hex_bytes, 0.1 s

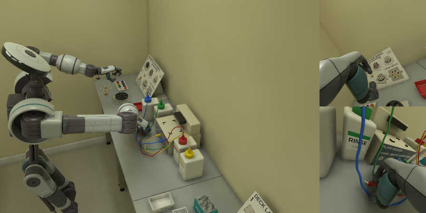R -128 1388 1677, 2 99 10, 95 1 -31, 2, tips 24 41 133, 27 72 135, 9 54 88. L -359 1150 2118, 46 83 31, -69 56 -46, 16, tips 24 -33 133, 26 -84 135, 9 -54 93. Base. Camera 1394, 0 56 83, 100 0 0

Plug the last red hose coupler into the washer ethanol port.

7FF7CE7F0800800800FFF8008008008087EF802800800800800800800800800800DD2800800800800800800800800800800800800
